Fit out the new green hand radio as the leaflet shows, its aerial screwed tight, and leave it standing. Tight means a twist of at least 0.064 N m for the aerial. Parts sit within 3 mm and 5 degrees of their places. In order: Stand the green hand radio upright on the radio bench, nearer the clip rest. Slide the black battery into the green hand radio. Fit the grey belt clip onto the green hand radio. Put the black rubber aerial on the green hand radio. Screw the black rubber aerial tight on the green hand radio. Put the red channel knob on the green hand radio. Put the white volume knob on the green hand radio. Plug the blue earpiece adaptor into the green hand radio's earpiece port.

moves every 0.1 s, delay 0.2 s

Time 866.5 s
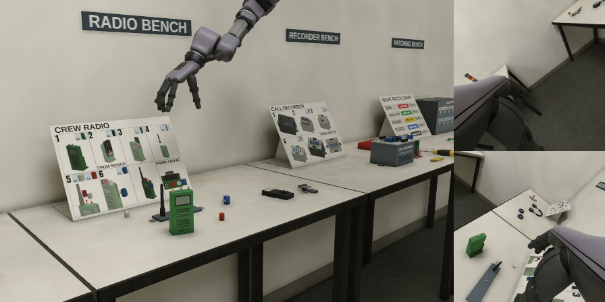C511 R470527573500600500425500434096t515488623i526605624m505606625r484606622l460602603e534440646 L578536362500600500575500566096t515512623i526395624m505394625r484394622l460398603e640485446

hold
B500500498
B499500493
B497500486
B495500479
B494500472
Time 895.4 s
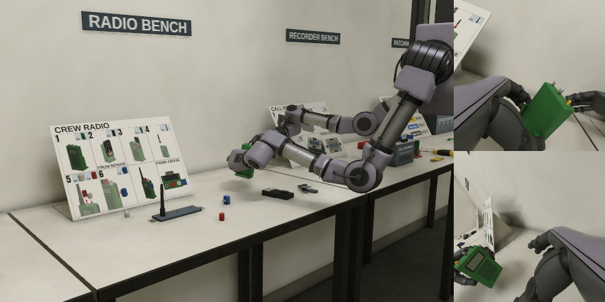C511 R536581676476550417404500528096t515488623i526605624m505606625r484606622l460602603e638552664 L523586643528547584593510463054t515487624i524419625m505418625r488458556l472461551e607576558

L508515511
L501511502500499499500
hold
hold
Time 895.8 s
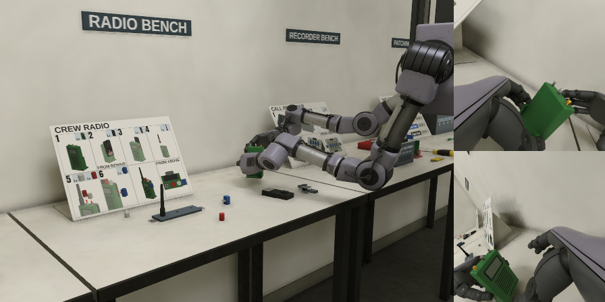C511 R537581676476550417404500528096t515488623i526605624m505606625r484606622l460602603e638552664 L529590652525542587596500473054t515487624i524419625m505418625r488458556l472461551e614576565

hold
L500503500501500500500
L499507500502500500500
L500509500502500499500
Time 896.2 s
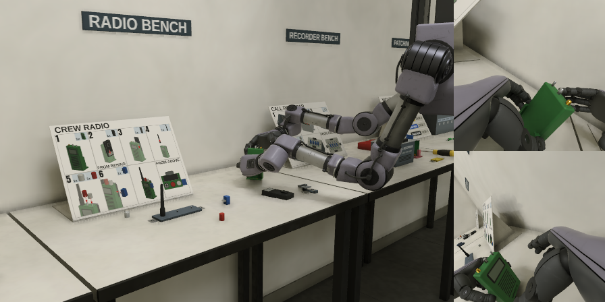C511 R537581676476550417404500528096t515488623i526605624m505606625r484606622l460602603e638552664 L529591652525542587596500473054t515487624i524419625m505418625r488458556l472461551e614576565

L500507500
L500504500501500500500
hold
hold
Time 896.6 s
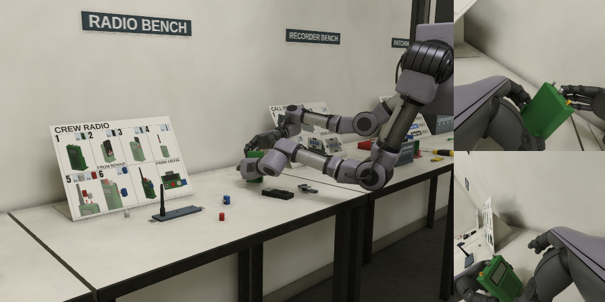C511 R537581676476550417404500528096t515488623i526605624m505606625r484606622l460602603e638552664 L529594652525540588596500473054t515487624i524419625m505418625r488458556l472461551e613577564

hold
L500500500t502482498i499510499m500508499
Lt500501500i500501500m500501500
Li500499500m500499500
hold
L500500500500500501500t500499500i500499500m500499500
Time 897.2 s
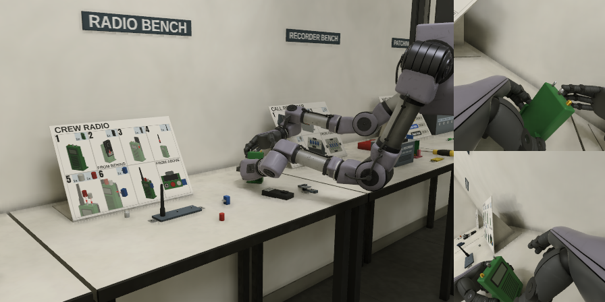C511 R536581676476550417404500528096t515488623i526605624m505606625r484606622l460602603e638552664 L529594652525539589596501473058t515490624i524417625m505417625r488458556l472461551e613577564

Lt501500500i500499500m500499500
Lt500504500i500495500m500495500
L500499498t500509500i501492500m500492500r500501505l500501504
L498496493t500510500i501490500m500490500r500502506
L496493484499500500500t500509500i501490500m500489500r500502506l500501505
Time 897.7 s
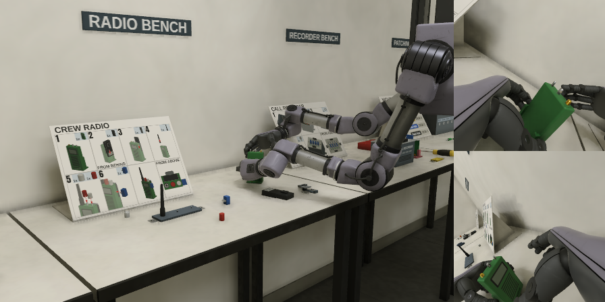C511 R536581676476550417404500528096t515488623i526605624m505606625r484606622l460602603e638552664 L529594652524540589596501473064t515493624i524414626m505414625r488458556l472461551e613577564

L493491471497502504500r500501505l500501505
L492491462494506510500i500498500m500497500
L495492459490512519500m500501500
L500491463488518526500r500500501
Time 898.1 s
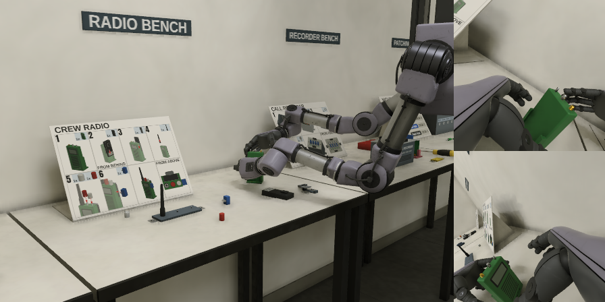C511 R537581676476550417404500528096t515488623i526605624m505606625r484606622l460602603e638552664 L527591644524543587596504471086t515503625i525402626m505402625r489460564l473463558e611578555

L508488470487523529500
L515484478488525528500
L521481482489526527500
L525481485491527526500
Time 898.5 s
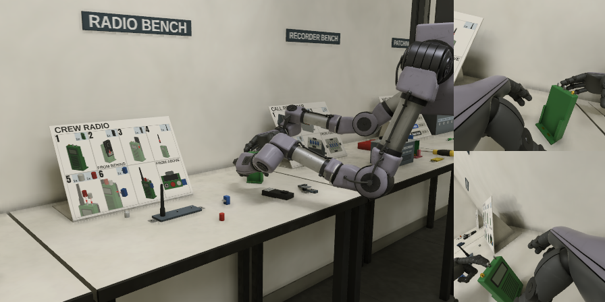C511 R536581676476550417404500528096t515488623i526605624m505606625r484606622l460602603e638552664 L529588629525566571578529445086t515503625i525403626m505403625r489460566l473463559e605577542

L529482487491529526500
L530485488491529525500
L529489487492528525500
L529493485492528525500
